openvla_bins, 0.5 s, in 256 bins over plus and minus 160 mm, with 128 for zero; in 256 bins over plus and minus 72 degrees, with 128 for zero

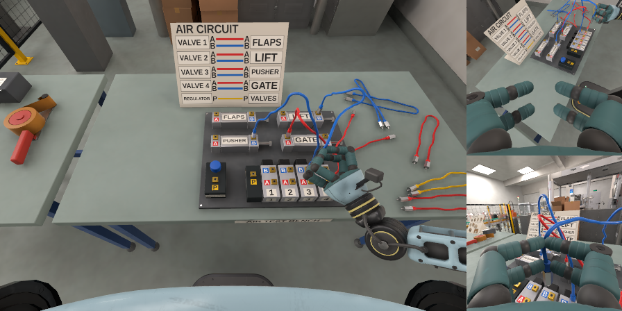R 197 -14 512, -47 -79 38, 88 -37 31, 0, tips 19 -6 110, 19 8 109, -19 15 106, -19 -6 109. L -381 -89 342, 60 -2 80, 50 79 -35, 26, tips 19 21 109, 19 -21 109, -19 -21 109, -19 21 109. Base. Head 0 57. Camera 1479, 0 -54 -84

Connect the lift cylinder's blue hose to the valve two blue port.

120 149 192 116 156 158 0 128 128 128 128 128 128 128 128 128 128 128 128 128 128 128 128 128 128 60 128 128 128 128 128 128 128 128 128 128 128 128 128 128 128 128 128
